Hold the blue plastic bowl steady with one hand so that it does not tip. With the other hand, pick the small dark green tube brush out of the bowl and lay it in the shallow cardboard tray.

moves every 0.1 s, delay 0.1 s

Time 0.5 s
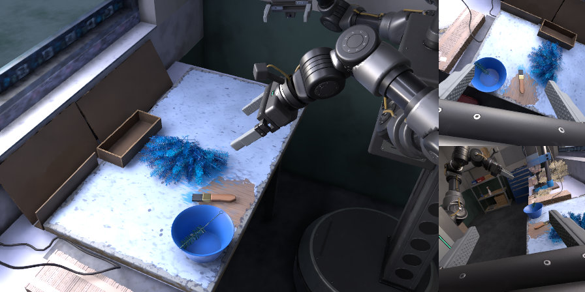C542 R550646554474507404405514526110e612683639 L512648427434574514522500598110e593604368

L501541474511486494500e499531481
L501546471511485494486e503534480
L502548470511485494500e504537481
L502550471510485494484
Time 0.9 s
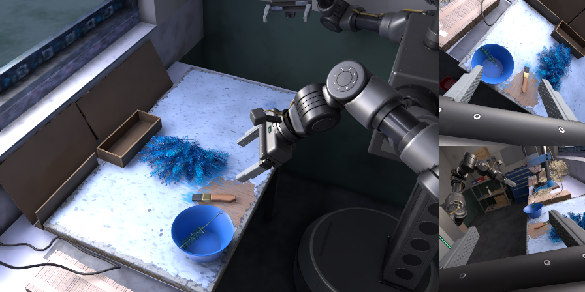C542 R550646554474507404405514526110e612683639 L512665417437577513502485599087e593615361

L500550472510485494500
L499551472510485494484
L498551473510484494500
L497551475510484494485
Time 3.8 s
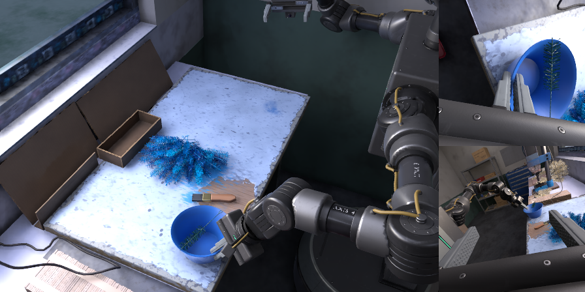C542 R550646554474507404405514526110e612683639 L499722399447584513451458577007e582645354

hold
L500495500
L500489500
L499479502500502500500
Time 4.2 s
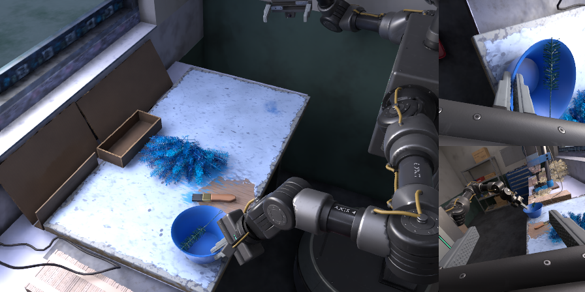C542 R549646554474507404405514526110e612683639 L499721399447584513451458577006e582645354

L498472505500505500500
L498465512500508500500
L499464521500509500500
L500468534501509500500
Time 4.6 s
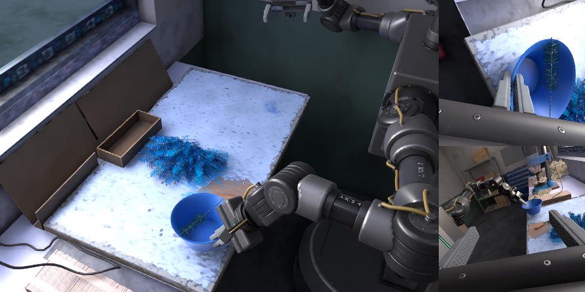C542 R550646554474507404405514526110e612683639 L498710402449584516457458580006e583644354

L501473544501510500500
L502481550500510500500
L503487551500509500500
R499501501500501499500 L502493540500507500500
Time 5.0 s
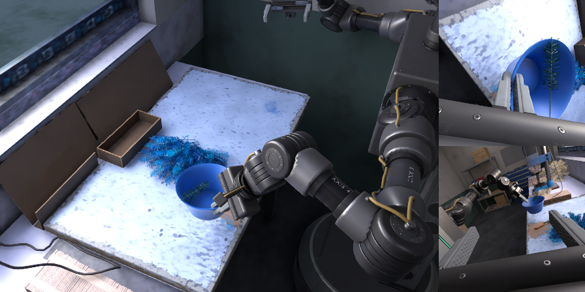C542 R550646554474507404405514526110e612683639 L499700418451584523468458585006e573649357

R498503502501502498500 L501496527500505500500
R498504502501502497500 L501498518500503500500
R499504502502502498500 L502498517501503500500e487505507
R498504502502502498500e502497502 L502498517501503500500e490499506
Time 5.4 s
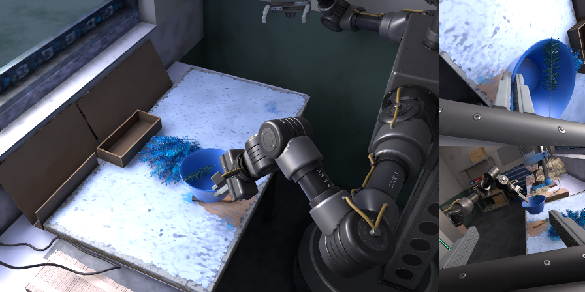C542 R549647555473509404406517529110e613683639 L499699429453584526473458587006e562657362

R498504502501502498500e500499501 L501498518501503500500e491496506
R495509504502504495500e499502500 L502497525500504501500e484495511
R490516508504507492500e503497503 L502497539500507501500e474493519
R486523511506509489500 L503497551500509500500e466492526
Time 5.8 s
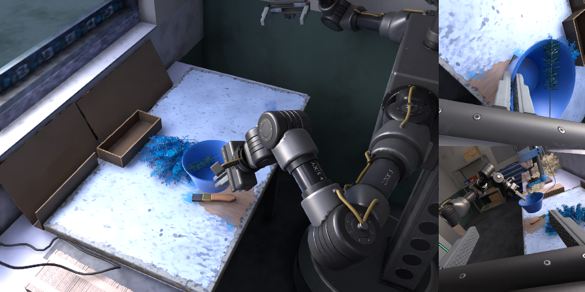C542 R547650556469513406408520533110e613683639 L500698437454584529478458588006e557657365

R483528514506510487500 L504498557500510500500e464487531
R483529515506511487493 L504499556500510500500e466485534
R483529514506511488500 L504499555501510500500e470480535
R483530513507511488484 L504500556501510500500e472477536
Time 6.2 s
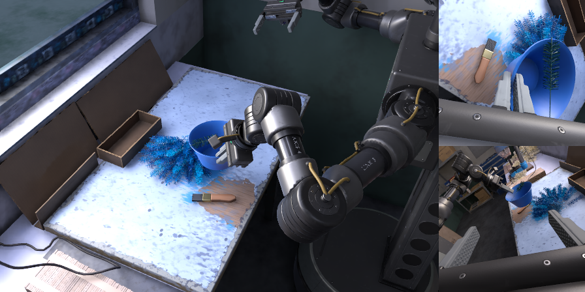C542 R541660561460526412418532547103e614681641 L501698459458584534490458590006e543652377

R483530513507511488500 L504501556501510500500e475473537
R483531513507511487489 L503503557500510500500e475476540
R483530512506510487500 L503504556500509500500
R483530511506510488490 L504506556501509500500
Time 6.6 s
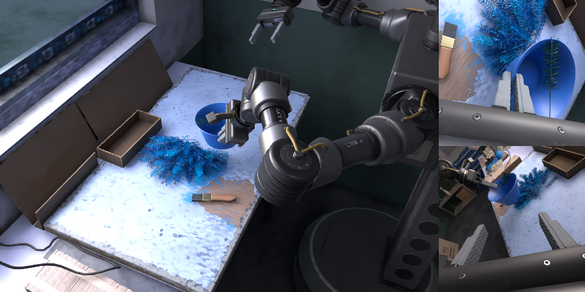C542 R534672566453541422432540561081e613678641 L502699481463584539502458591006e532643391

R483530510506510488500e495489499 L504509556501510500500
R484530510507511488489e494486499 L504514554501510500500
R484530510507511488500e492487497 L503522552501510500500
R484531507507511488490e489489494 L502529543501510500500
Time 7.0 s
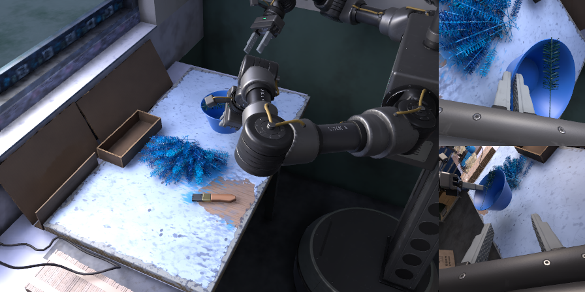C542 R527684570451555432448544573060e611675640 L503703502469584544513458590006e523642410

R484532505506510487500e485486492 L500535533501510500500
R484530502506510487490e482487489 L498535520501509500500
R486527500507511488500e483488488 L497532510501507501500
R489522498507510489489e484485488 L498524504500505501500
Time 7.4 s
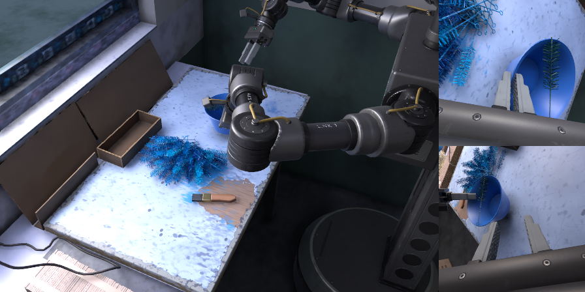C542 R521697572453568444466545583039e605670637 L503716515475584548524458587006e518650421

R492516497505508491500e486483490 L500515501
R495511498503506494500e491485494 L500507500
R498505499502503497500e494492496 L500503499501500500500
Re498496499
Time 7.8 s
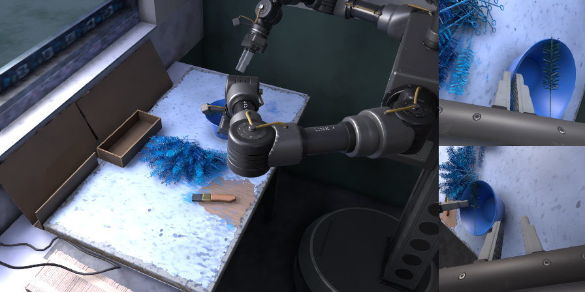C542 R518703571456576453480543588028e600664633 L503722515476584549527458586006e518655421

hold
hold
R496503492 L500500500500500500522
R491506484500499500500 L500499499
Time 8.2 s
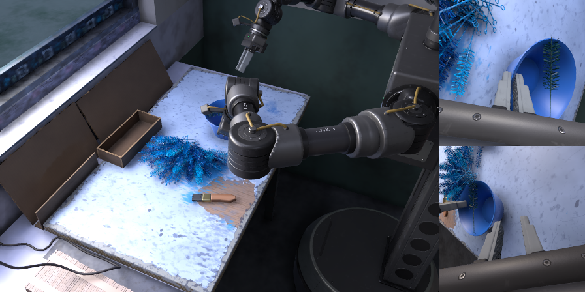C542 R518703571456577454480542588028e599663633 L503722515476584549527457586006e518655420

R487510476 L502493496
R485510474500498500500 L504485491500499500513
R485511473 L508475488501497499500
R486511475500498500500 L512470488502494497497
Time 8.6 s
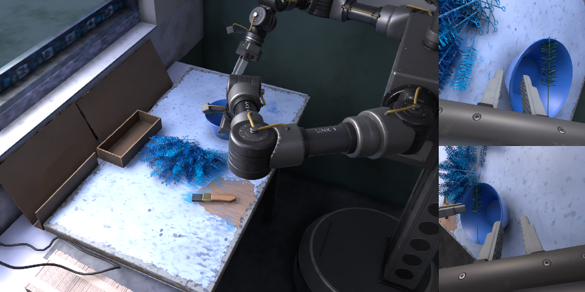C542 R513706562457577452478542588028e594665627 L504718513476584549527457586028e518654419

R486513476 L520471499502491496500
R486515477 L526478512502488495500
R486519480500499501500 L529486527502488495500e494478539
R487523484500498500500 L528494534502488495500
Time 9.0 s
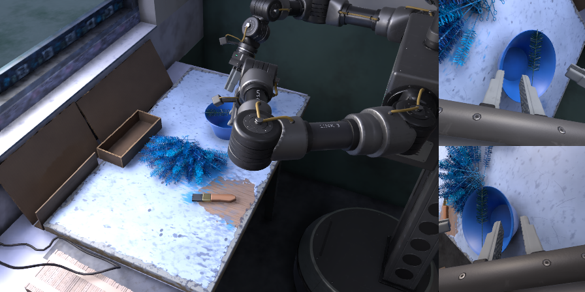C542 R507712552458577452477542588028e587667619 L512708514474583549513453587025e519647419

R489522486 L523507535502490496500
R490519487500498500493 L516517533502492497503
R492515490 L507523526501495498500
R494510493 L501523519
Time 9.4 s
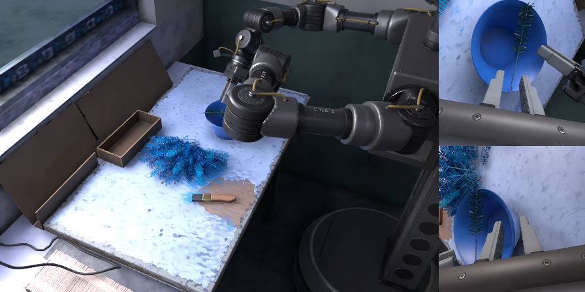C542 R503720547460577451475542587021e584671613 L519711527472583547499450587025e516644437

R497505497500500501492 L498518511
L499513507500500500496
R501500500500500500495
hold
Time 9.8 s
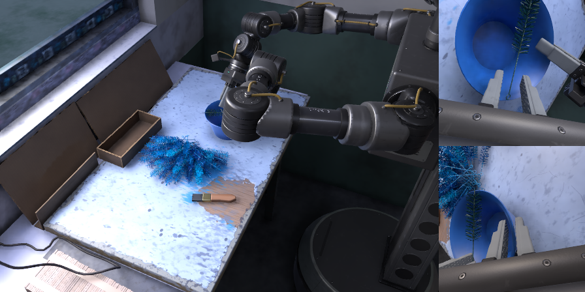C542 R502722546459577451474542587008e583673611 L519718532472584547498450587024e515649443

R500500500500500500497 L500500500
R500499500
hold
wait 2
L500500500500500500476
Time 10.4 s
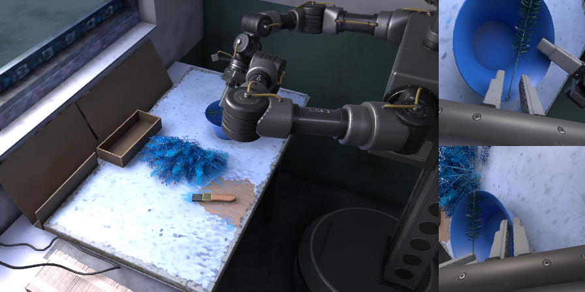C542 R502722546460577450474543587007e583673611 L519718532472584547498450587024e515650444

L500499500
L498492500
L494484500500499500500
L486475500501495500500
L478471500502490500500
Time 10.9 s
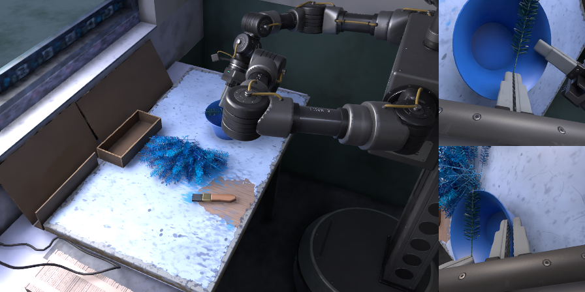C542 R502722546460577450474543587007e583673611 L518716532472584547498450587001e515648443

L464472500502485501500
L451476500502482501500e503483502
L443483501503482501500
L440489500503481501500
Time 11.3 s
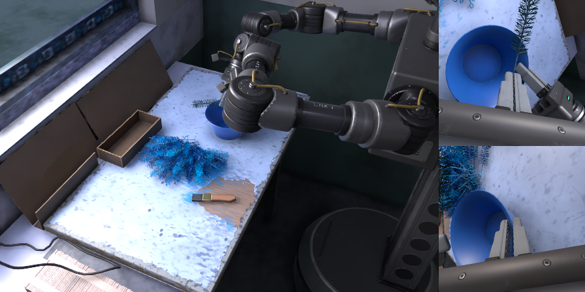C542 R502722546459577450474542587007e583673611 L505705532463582543483448584001e516641443

L439495499503481501500
L440497500503481501500
L439499500503481501500
L439501500503481501500
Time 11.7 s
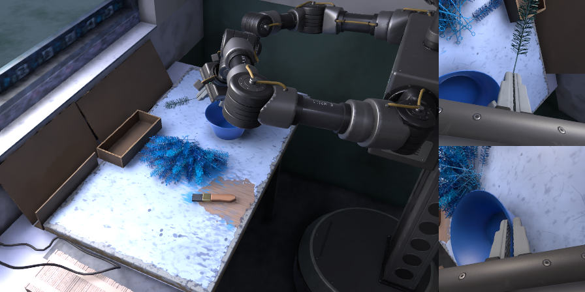C542 R502722546460577450474542587007e583673611 L482702531453581536463445575001e516641446

L439504499503481502500e501505525
L440508499503480502500e502508532
L441511500503481502500e504512536
L443516500503481501500e507515544
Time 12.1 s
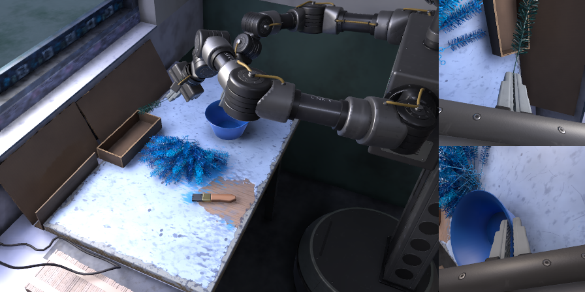C542 R502722546460577450474542587007e583672611 L458703531444579526446442561001e517643456

L449521499503481501500
L456523499503481502500
L468523499502483502500
L478518499502487502500
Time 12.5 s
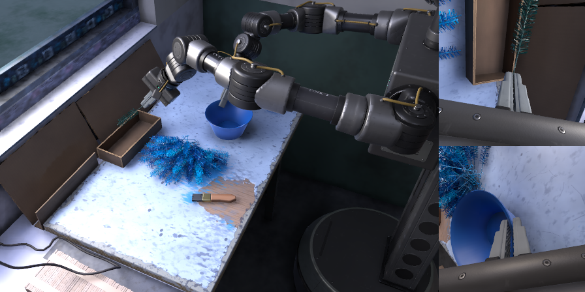C542 R502722546460577450474543587007e583672611 L438711530439578514433440543001e520651475

L489510500
L496504500500497501500
hold
hold
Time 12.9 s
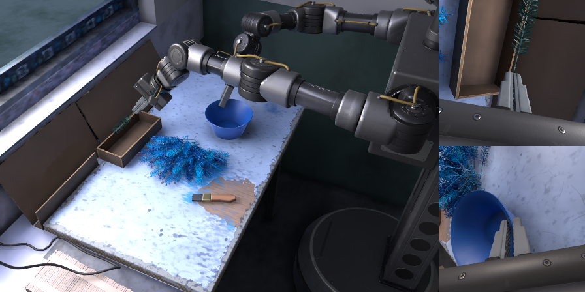C542 R502722546460577450474543587007e583673611 L432715530437577508429438534001e527657491

hold
L501510500
L501520500
L501528499
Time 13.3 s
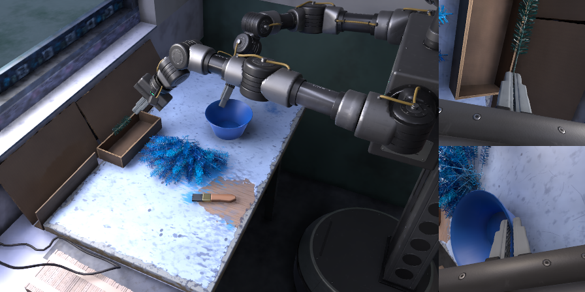C542 R502722546460577450474543587007e583672611 L432716530436577508429438533001e528658492

L500530500
L500527500
L500522501
L500514500e500509500
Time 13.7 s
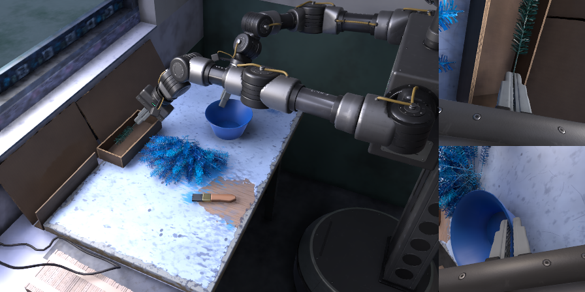C542 R502722546460577450474543587007e583672611 L432727530436577508429438533001e528665493

L500511500
hold
hold
hold
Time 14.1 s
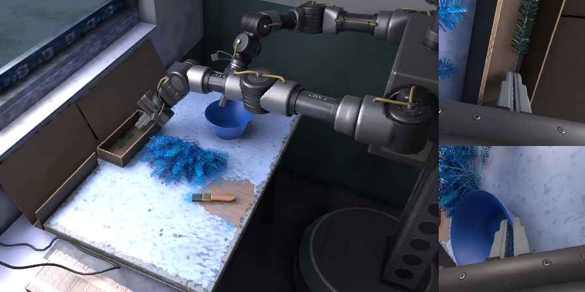C542 R502722546459577450474542587007e583673611 L432732530436577508429438534001e529668492

hold
L500500500
R500500500500500500521 L500500500500500500514
L500500500500500500509
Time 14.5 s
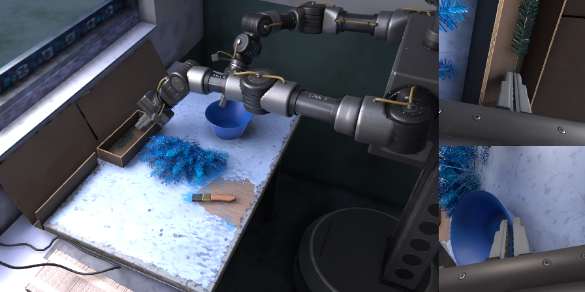C542 R502722546460577450474543587007e583673611 L432732530436577508429438534001e529668492

hold
hold
hold
hold
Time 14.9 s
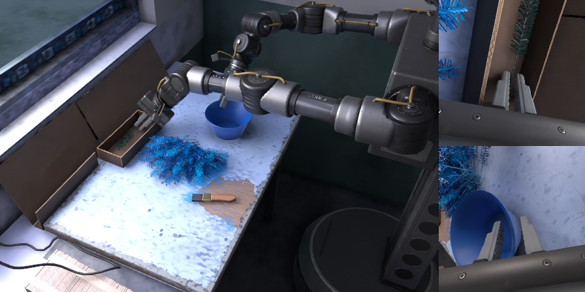C542 R502722546460577450474543587028e583673611 L432732530436577508429438534009e529668492

R501499501 L500498500
R503494504 L502493500e490495484
R506487509 L506487499e482488470
R510480516 L511479497e480483462
R512475522 L514474496500501500505e483479464
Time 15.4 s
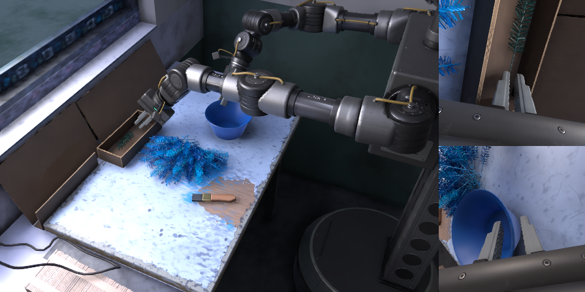C542 R503720547460577450474543587028e583671612 L433729530436576508429438534009e525666487

R513473529 L516468497500505500500e484478462
R512472534500500500519 L520468496498510500500e485478460
R510474537 L525471494497514500500e486482456
R508475538500499500538 L529475492496518500504
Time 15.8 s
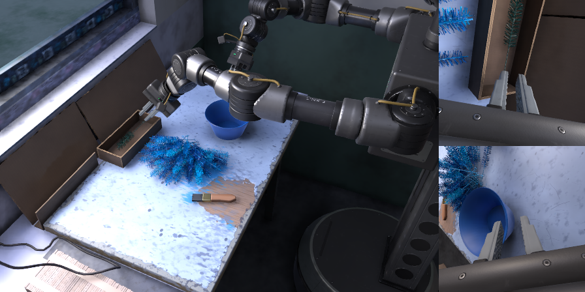C542 R507710558459577450474543587028e589666621 L439719529436576511432438538014e519658472

R507480536 L532480489496519500500
R505482534500500500540 L534485488495520500504
R503487527500500500528 L535489488496519500500
R502491520 L536491488496519500503
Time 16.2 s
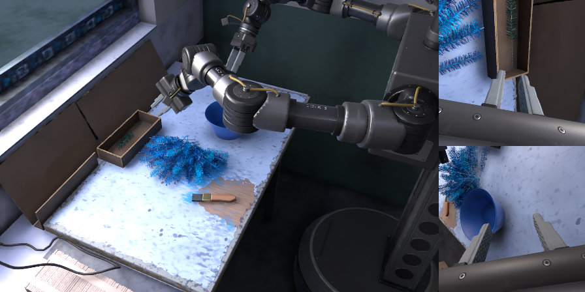C542 R510701572459576450474543587072e594660628 L451710525439577521444440557022e515653453

R501496511 L536492487496519500500
L537493487496520500503
R500499500 L537494487496520500500
L538495487495520500500e504494467
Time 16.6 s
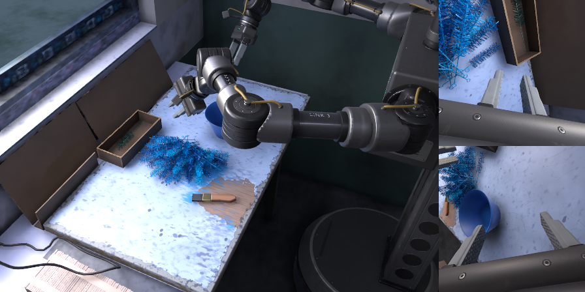C542 R510699578459576450474543587085e596658629 L466707520446578532461443572028e515651439

L538496487495520501500e504494471
L538496487496520500500e505496471
L538498487496520500500e505499474
R500500500 L538498487496520500500e506497474
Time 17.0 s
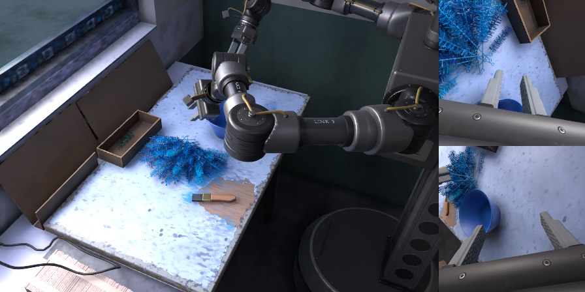C542 R510699578459577450474543587085e596658629 L481706515454579540482448583028e517650427

L539499487496520501500
L538500488496519501500
L536503490495520500500
L532506493495519500500
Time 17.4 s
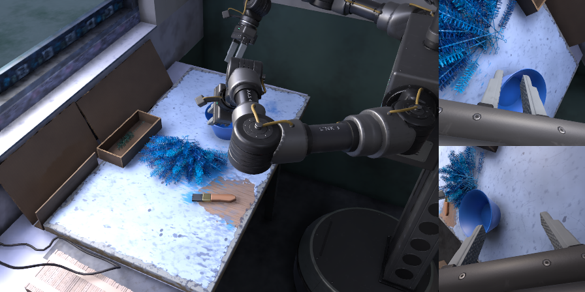C542 R510699578459577450474543587085e596658629 L496706509464581546505452588028e519649417

L523509497496517500500
L514510501498513500500
L506507502499508500500
hold
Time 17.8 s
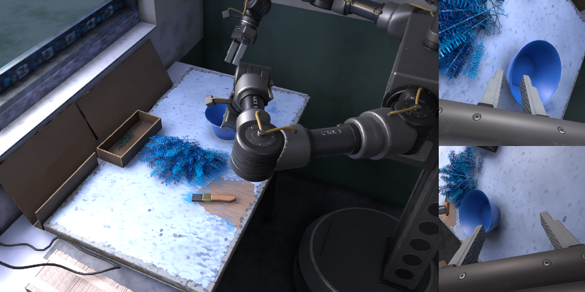C542 R510699578459577450474542587085e596658629 L505709508475584548525457587028e520651414

hold
hold
L497510506
L494520511
L492527515
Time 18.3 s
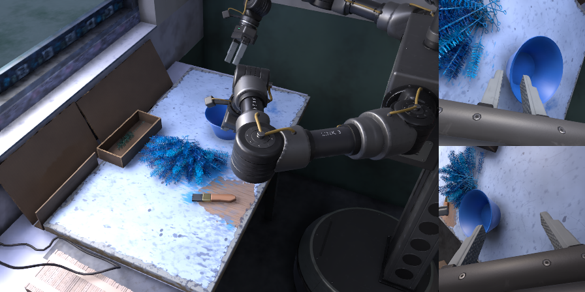C542 R511699578459577450474542587085e596658629 L505710509476584549528457586028e520652414

L492525514500500500493
L495520511
L497514508
L498507504
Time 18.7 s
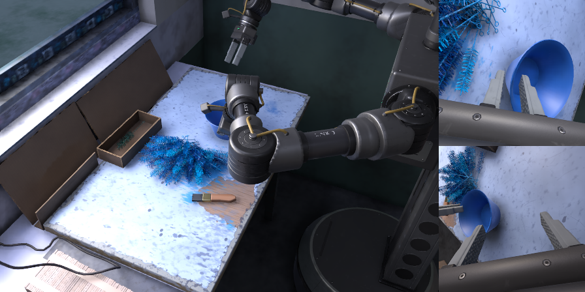C542 R510699578459577450474542587085e596658629 L503720514476584549527458586021e518658419

hold
hold
L501499500500500500479
hold
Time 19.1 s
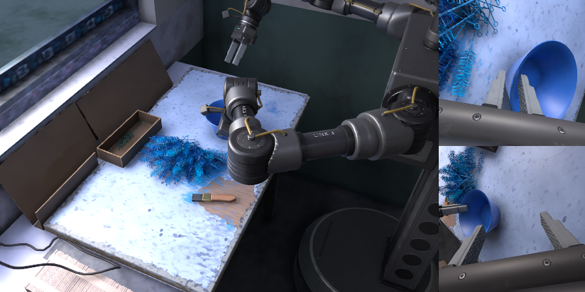C542 R510699578459577450474542587085e596658629 L502722515476584549527458586021e518660420

hold
hold
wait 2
L500495500
R500500500 L500488499
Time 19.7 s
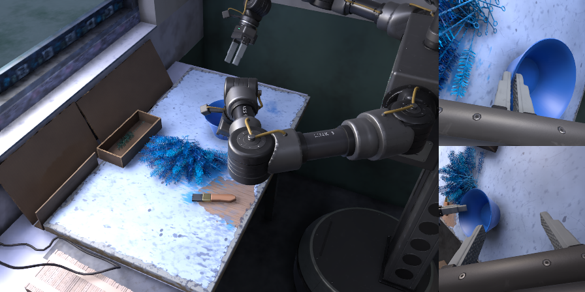C542 R510699578459577450474542587085e596658629 L502722515476584549528457586006e518660420

L501477497500497500500
L502470492500494500500e502476496
L502464482500492500500
L501462471500491500500
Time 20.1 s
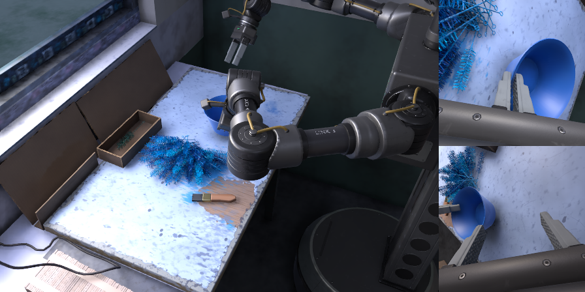C542 R510699578459577450474543587085e596658629 L502715514474584548524458587006e518654420

L499466458500490500500
L498474448500489500500
L497483442500489499500e523484451
L497488439500489499500e527488449
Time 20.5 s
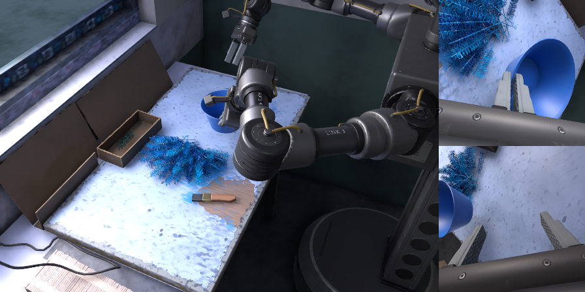C542 R510699578459576450474543587085e596658629 L502702499468584544513458590006e523646408

L497492438500490500500e530496448
L497495439500490500500
L496496439500490500500
L496497439500489500500
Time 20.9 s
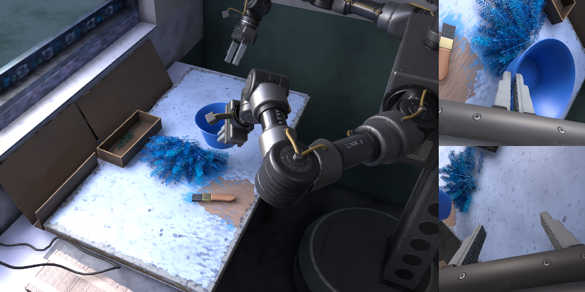C542 R510699578459577450474542587085e596658629 L501698475462584539500458591006e534644389

L497499440500489500500
L497500440500489500500
L497501440500490500500
L496502440499490500500
